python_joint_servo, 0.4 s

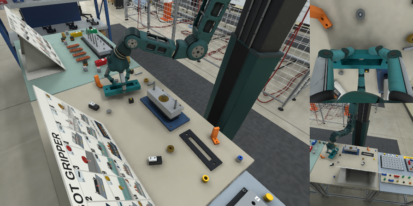R joints 1 6 101 -9 -68 -166, 481 -26 47, 0 0 -100, -97 25 0, 56, tips 0 -30 149, 25 14 149, -45 26 152. Torso joints 737. Base. Camera 431 658 551, -13 -72 -68, -99 14 4
arm.servo_j([0.022, 0.108, 1.754, -0.164, -1.183, -2.902])
arm.gripper.move(0.056)
arm.move_thumb(0.000, -0.030, 0.149)
arm.move_index(0.025, 0.014, 0.149)
arm.move_middle(-0.045, 0.026, 0.152)
torso.move(0.737)
base.move(0.000, 0.000, 0.000)

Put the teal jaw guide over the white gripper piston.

arm.servo_j([-0.012, 0.107, 1.774, -0.256, -1.229, -2.764])
arm.gripper.move(0.042)
arm.move_thumb(0.000, -0.015, 0.142)
arm.move_index(0.001, 0.000, 0.136)
arm.move_middle(0.000, 0.000, 0.133)
